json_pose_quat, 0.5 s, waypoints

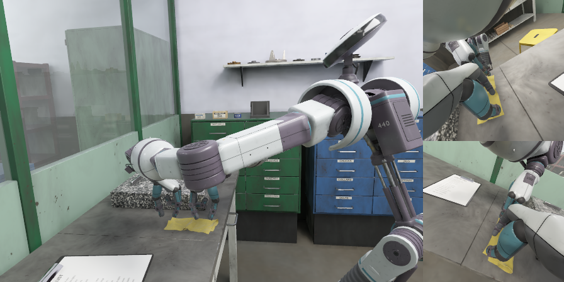R 356 531 914, -13 14 -98, 72 70 0, 17, tips 22 32 153, 23 84 155, 9 55 93. L 459 625 916, -5 5 -100, 71 71 0, 16, tips 21 -32 153, 23 -84 155, 9 -54 93. Camera -533 1104 1401, 80 -56 -19, -58 -81 -4
{"right": {"position": [0.356, 0.531, 0.914], "rotation": [0.090, -0.386, -0.917, -0.040], "gripper": 0.017, "thumb": [0.022, 0.032, 0.153], "index": [0.023, 0.084, 0.155], "middle": [0.009, 0.055, 0.093]}, "left": {"position": [0.459, 0.625, 0.916], "rotation": [0.034, -0.383, -0.923, -0.014], "gripper": 0.016, "thumb": [0.021, -0.032, 0.153], "index": [0.023, -0.084, 0.155], "middle": [0.009, -0.054, 0.093]}}

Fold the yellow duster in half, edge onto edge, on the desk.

{"right": {"position": [0.365, 0.535, 0.859], "rotation": [0.071, -0.471, -0.877, -0.057], "gripper": 0.018}, "left": {"position": [0.463, 0.618, 0.860], "rotation": [0.046, -0.404, -0.914, -0.003], "thumb": [0.022, -0.032, 0.154]}}
